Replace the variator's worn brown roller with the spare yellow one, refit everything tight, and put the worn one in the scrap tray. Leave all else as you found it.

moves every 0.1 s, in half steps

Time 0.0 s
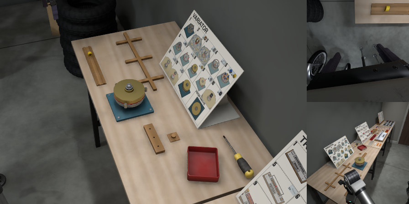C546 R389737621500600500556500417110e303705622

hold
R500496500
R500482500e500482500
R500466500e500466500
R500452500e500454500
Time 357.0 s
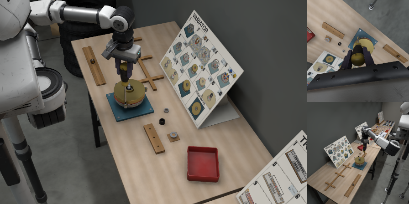C546 R479725506500600499412500548031e392680525

R497504500502622499500e502526509
R497504500502622499500e497506500
R498504501500620500500e498506501
R500504503500620500500e497502500
R501504504500622500500e495494497
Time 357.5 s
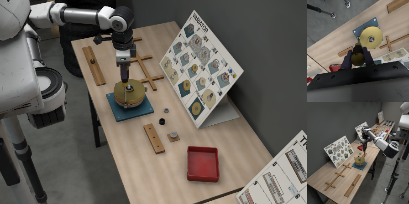C546 R479725506500600500502500600031e393683526

R500504506500622500500e497504500
R501504504500620500500e494500500
R500504503500620500500e497500500
R500504503502620499500e497504500
R501504502500622500500e496502501
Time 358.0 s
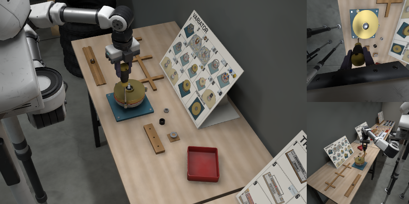C546 R479725507499600500584501554031e392683526

R503504503500622500500e501504502
R503504503500622500500e500500500
R504504502500620500500e503504503
R504504502500620500500e503498500
R504504502500622500500e503498500
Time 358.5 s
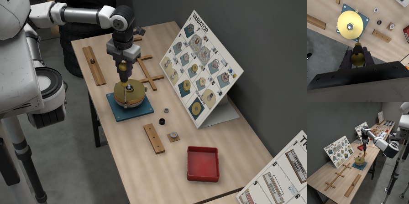C546 R480726507500600500587500450031e393683526

R503502500500622500500e501502502
R502502499502620499500
R503500497502612499500e513540515
R503490500500572500500
R503480500500520500500
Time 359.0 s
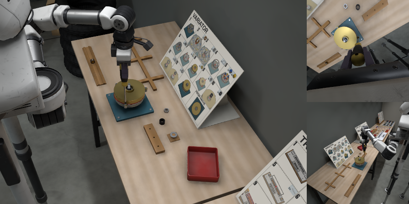C546 R480725507500600500498500400031e395688528

R500482500502456499500
R498494501500408500500e484452482
R497500503500386500500
R497498500500382500500
R497498500500380500500e484458479
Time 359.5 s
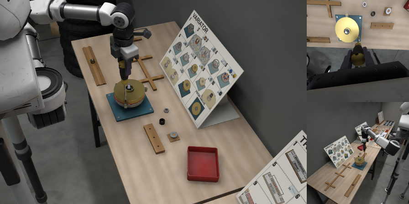C546 R480723507499600501567501426031e392677524

R497500500499380498500e489466481
R497500500499382498500e491484489
R499500498500382500500e497500500
R499500498500382500500e500506503
R497500497500382500500e499498498
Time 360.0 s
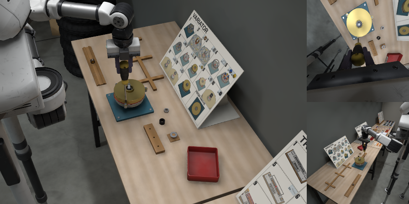C546 R480723507500600500597500525031e390673521

R496500495500380500500e497498497
R497500497500380500500e497496497
R500500497500382500500e499498498
R502500496500382500500e503504503
R502500496500382500500e504506505
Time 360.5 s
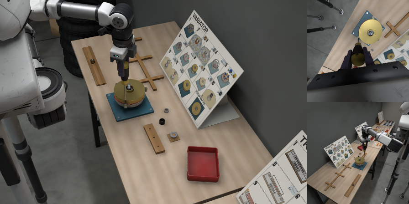C546 R479723506500600500522500598031e390672521

R502500499500380500500e500498500
R502500499500380500500e501502502
R503500500500382500500e504506505
R503502500500382500500e502496499
R503502500500380500500e502494499
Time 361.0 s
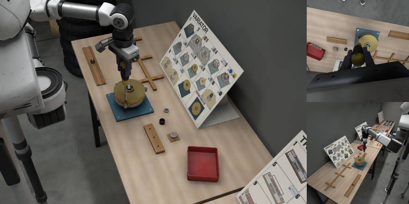C546 R480723506500600499424501565031e391672521

R503502500500380500500e504500502
R504502502500390500500e505514509
R501510502500430500500e506522510
R500516500
R500514500
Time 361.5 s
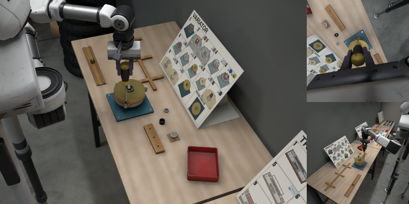C546 R480725506500600500400500495031e392675523

R500506500500500500500
R501504502
hold
R500504500502508499500
R500504500502544499500
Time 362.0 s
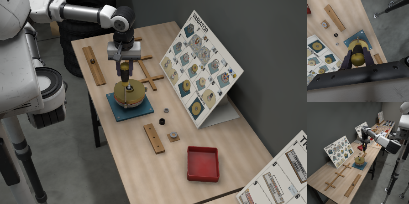C546 R480726506500600500400500497031e392675523

R500504500500584500500
R500504500500606500500
R497504500500612497500e501528507
R497504500500612497500e493514501
R497502500500610497500e495502497
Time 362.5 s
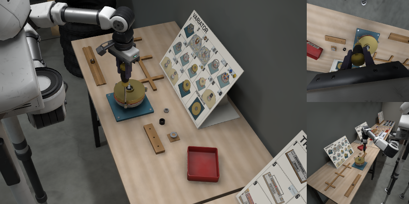C546 R479726506500600500434500576031e393683526

R498502501500610500500e498506501
R500504503500612500500e497502500
R500504503500612500500e496498498
R500504503499610498500e496502498
R500504503499610498500e497506500
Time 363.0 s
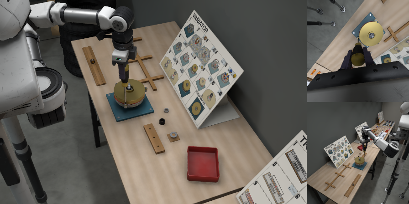C546 R479726507499600500529500596031e393683526

R500504503499610498500e498508501
R501504502500610500500e496496498
R503504503500610500500e500506503
R503502503499610498500e497502500
R503502503499610498500e497502500
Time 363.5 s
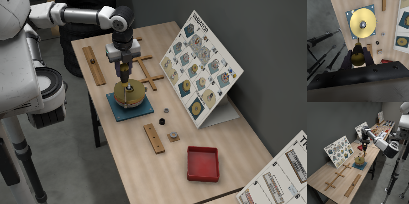C546 R479726507499600500596501528031e393683526

R501502502499610498500e496500498
R502502499502604499500
R502502499500566500500e505516506
R501502502500526500500
R500502500
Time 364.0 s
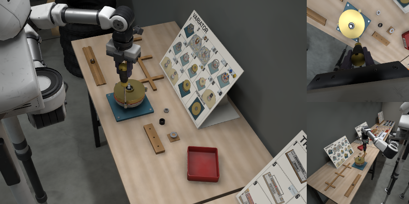C546 R480726507499600500591501459031e393685527

hold
R500502500500506500500e497492497
R501502502500542500500e496488495
R504502502500584500500e500498500
R504502502500604500500e503498500
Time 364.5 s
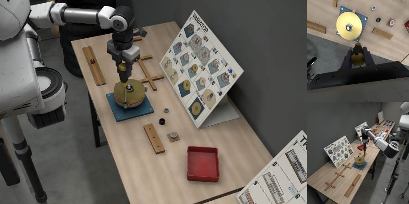C546 R480726507500600500575501434031e393684526

R503502500500610500500
R503502500500610500500e512536514
R503504497500602500500
R502504499500566500500
R500504500502528499500
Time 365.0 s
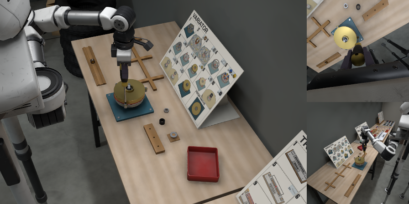C546 R480726507499600500500500400031e396690529

hold
hold
R501492502
R501480502
R500462500500502500500
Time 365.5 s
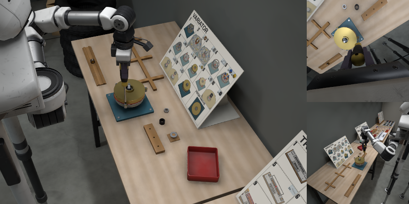C546 R480726507499600500497500400031e396691529

R502444499502498499500
R510450494502480499500e516454494
R526488491498458501500e523458496
R545504488498436504500e536452498
R555508481500420503500e547446496
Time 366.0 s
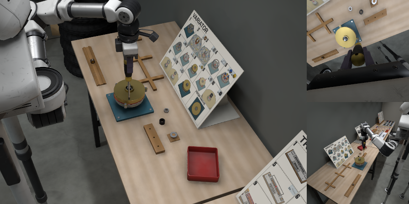C546 R486718505499600500525500403031e401680528

R558506479500412503500e550444494
R557506480498410501500e547448491
R557508483497410500500e552476499
R557508480497410500500e556498507
R561508479497410500500e562512510
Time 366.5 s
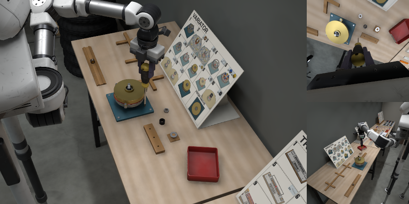C546 R501720500498600497588500452031e416671527

R564506479497410500500e564516510
R564506479497410500500e561512506
R562508480497410500500e558510503
R562508483497410500500e555508500
R562504483496410498500e552512499
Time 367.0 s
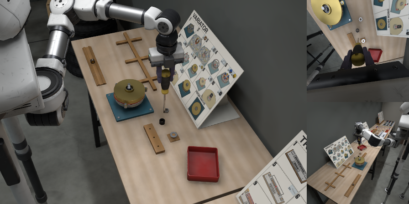C546 R518722495501600494595501532031e432674529

R562504483497410497500e551510498
R563506485497410497500e549500492
R561506484499408496500e550502491
R559506483500408497500e549500489
R557504480499410496500e553506488
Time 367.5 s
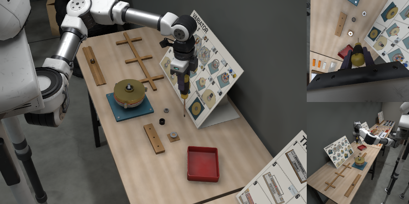C546 R534724491508600496540500592031e446675527

R558504479499410496500e555502484
R564506482499410496500e558492476
R566506485502410496500e567502474
R565506483502410496500e567504471
R561506482502410496500e566494464
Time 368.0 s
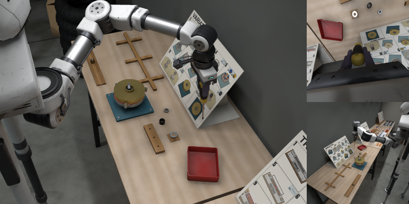C546 R551726486511599505460500591031e463675521

R558502481503410497500
R555502481503410497500e565496456
R554504483503410497500e567514458
R554508483503410497500e567514452
R555508481503410497500
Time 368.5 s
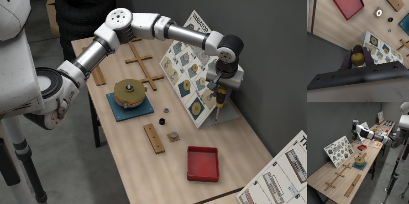C546 R566727481504599514405500532031e481676509

R557506480504412499500
R552510481506418500500
R547518478510430499500
R536534471520456501500
R524548463528480508500e554516424
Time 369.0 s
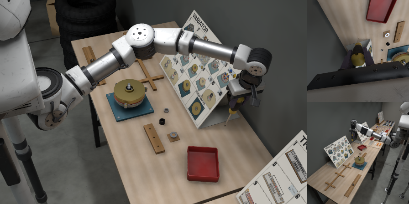C546 R578731475493597522406500467031e497678491

R520556459532494512500e551524419
R517554459532500512500e548530418
R513550463529502509500
R509542468525502507500
R506536476519500507500
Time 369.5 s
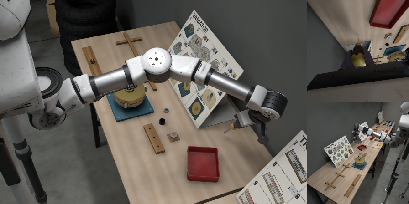C546 R583745465483587547406501465031e509686471

R507530481512500505500
R513534475500500500500
R520540465483500493500
R520552453467500486500
R522570443452502481500
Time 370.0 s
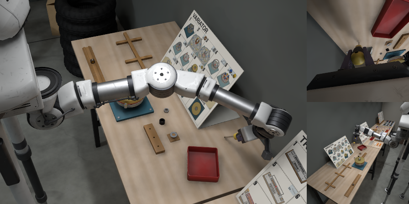C546 R586754457484589543407501465032e512692464

R519582446445502479500
R519588449442502479500
R517584459443498480500
R513580463445500482500
R508566472453500482500
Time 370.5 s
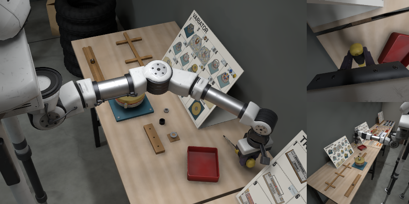C546 R590774445500600502406500465032e508703479

R504550483461500486500
R504536489472498490500
R503524492481498493500
R503512495488500495500
hold
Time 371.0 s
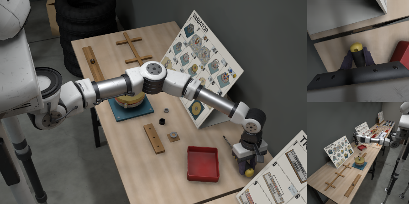C546 R591782443507598483407501464031e505710486

hold
R500508497494500500515
R500508497494500500513
hold
hold
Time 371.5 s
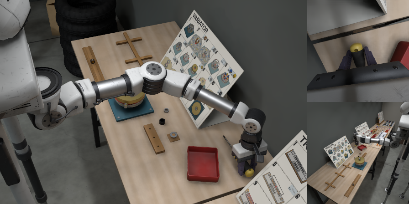C546 R591782442507598482407500464043e505711486

hold
hold
R502502499
R502488499
R502468499
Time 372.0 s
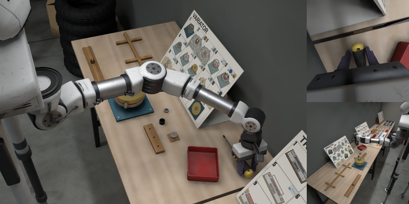C546 R591781442507598481407500465044e504711487

R497444503
R489434509
R471448525503500500500
R452472539504502502500
R428488560505502503500
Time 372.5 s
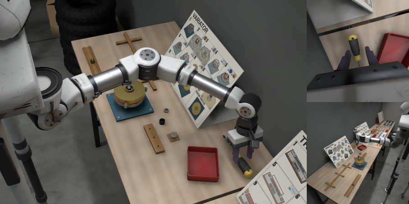C546 R584769448507598483406501465044e500703495

R410494573505504503500
R398498578507504505500
R394500576507504505500
R394500576508504503500
R395502575508504503500
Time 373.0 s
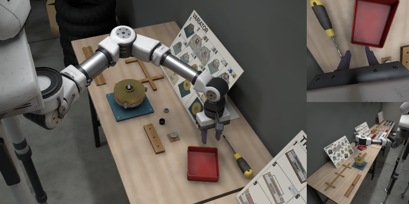C546 R557768468505599490405501468044e479697516

R397502573507502505500
R398502575507502505500
R401500578508504503500e400482544
R404498578508504503500e404486536
R408498571507504505500
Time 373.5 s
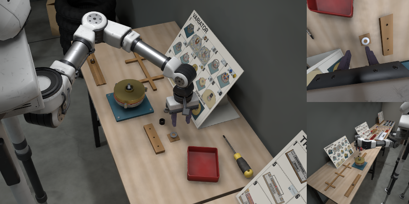C546 R531768488502600496404501471044e453692529

R415498563505502503500
R430500550505502503500
R446500539
R467504523504502502500
R485510513
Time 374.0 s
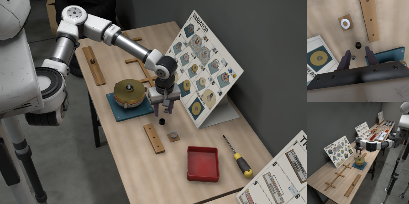C546 R516768499501600500404501472044e435688532

hold
hold
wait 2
R500500500500500500492
hold
hold
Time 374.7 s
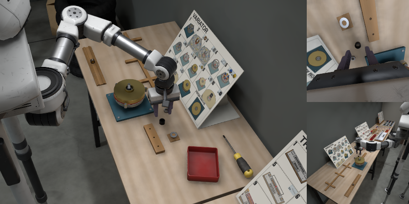C546 R516769499501600500404501472037e435688533

hold
R502508499
R502522499
R502536499
R500544500
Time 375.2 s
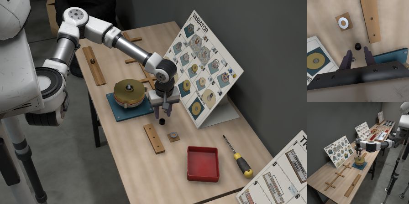C546 R516774499500600500404500473036e436690533

R500540500
R498526501
R498512501
hold
R500502500
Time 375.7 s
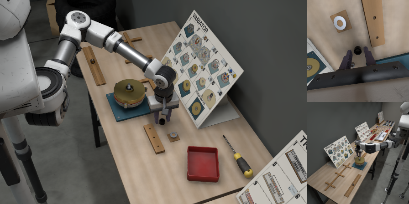C546 R516780499501600500404501472036e437694533

hold
hold
hold
R500500500500500500464
hold
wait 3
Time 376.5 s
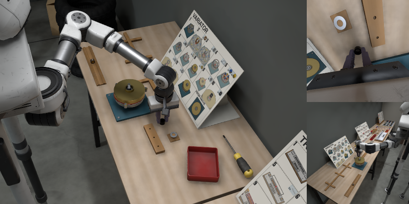C546 R516780499501600500404501473022e437694533

hold
R500498500
R500486500
R500470500
R498444501
R494422505
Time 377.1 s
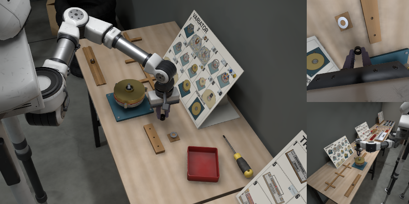C546 R516771499501600500404501472022e436690533

R476418518
R458424531
R441430545e418472494
R432434553
R426444559
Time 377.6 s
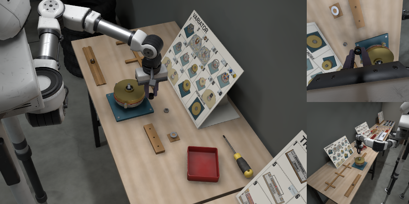C546 R504753508501600500404501472022e418680531

R424456558
R425472554
R431484552
R443494541
R455502531
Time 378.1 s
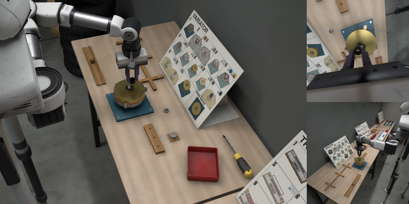C546 R486746522501600500404501472022e396678526

R473508518
R489512509
hold
R500504500
hold
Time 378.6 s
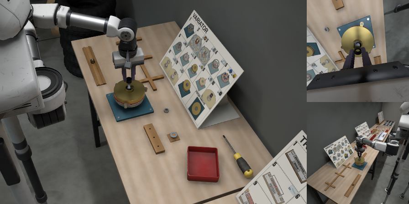C546 R482748524500600500404501473022e392679525

hold
R500508500
R500518500
R502526499
R502528499
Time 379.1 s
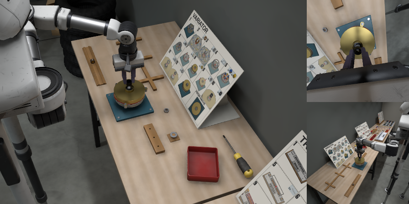C546 R482752524500600500404501472022e392681525

R499524498
R499516498
R500506500
R501502502
hold
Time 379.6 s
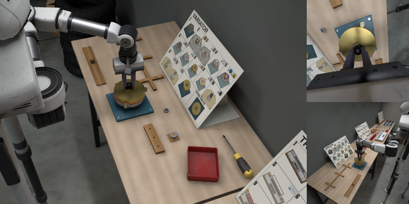C546 R482755524501600500404501473022e393682526

R503502500
R503502497
hold
R499504496
R499504496
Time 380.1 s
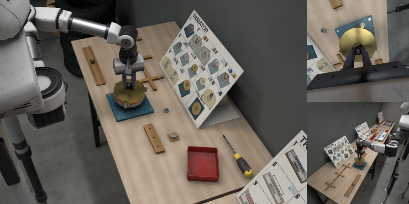C546 R482756524500600501404501473022e393682526

R497504497
R497502500
R497500503
hold
R501502502
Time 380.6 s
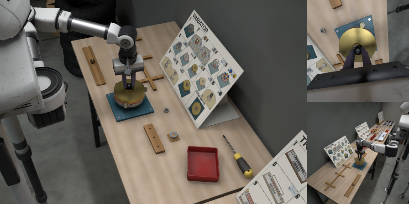C546 R482756524501600500404501473022e393683526

R504504502
hold
hold
hold
R500506503
R500510503
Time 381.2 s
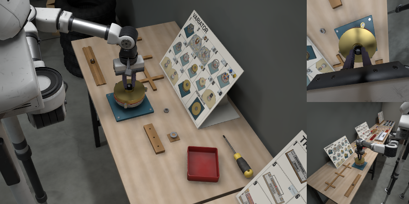C546 R482757524500600500404500473022e393683526

R498512501
R498510501
R498506501500500500500
hold
hold
